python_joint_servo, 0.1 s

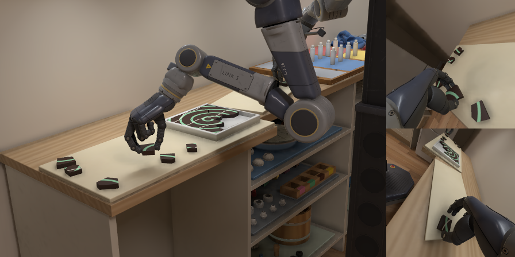R joints 47 69 -9 2 41 -93 -128, 484 -504 44, 1 1 -100, 24 97 1, 48, tips 15 16 125, 23 78 126, 6 78 125, -10 40 66, -21 39 59. L joints 0 -16 15 122 -21 -77 41, 336 355 71, 1 2 -100, -57 -82 -2, 30, tips 15 -24 125, 24 -69 125, 7 -68 126, -10 -42 56, -22 -41 51. Torso joints 695. Base. Camera -543 1140 532, 64 -69 -34, -74 -67 -4
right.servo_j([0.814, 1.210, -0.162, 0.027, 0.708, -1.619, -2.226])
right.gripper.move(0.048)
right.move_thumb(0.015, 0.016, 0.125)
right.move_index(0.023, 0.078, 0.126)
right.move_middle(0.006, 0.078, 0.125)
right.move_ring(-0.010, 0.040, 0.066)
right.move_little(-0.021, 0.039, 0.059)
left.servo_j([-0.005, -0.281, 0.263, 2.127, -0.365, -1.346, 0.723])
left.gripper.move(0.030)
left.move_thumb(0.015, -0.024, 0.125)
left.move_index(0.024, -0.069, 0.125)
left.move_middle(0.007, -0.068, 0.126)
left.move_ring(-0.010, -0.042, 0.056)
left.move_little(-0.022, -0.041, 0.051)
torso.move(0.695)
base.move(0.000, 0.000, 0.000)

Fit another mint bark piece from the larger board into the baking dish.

right.servo_j([0.814, 1.210, -0.162, 0.026, 0.708, -1.619, -2.227])
right.move_thumb(0.015, 0.015, 0.125)
right.move_ring(-0.010, 0.040, 0.067)
left.servo_j([-0.032, -0.322, 0.260, 2.170, -0.300, -1.305, 0.618])
left.gripper.move(0.015)
left.move_thumb(0.016, -0.034, 0.123)
left.move_index(0.023, -0.063, 0.124)
left.move_middle(0.007, -0.064, 0.124)
left.move_ring(-0.010, -0.042, 0.057)
left.move_little(-0.021, -0.041, 0.052)
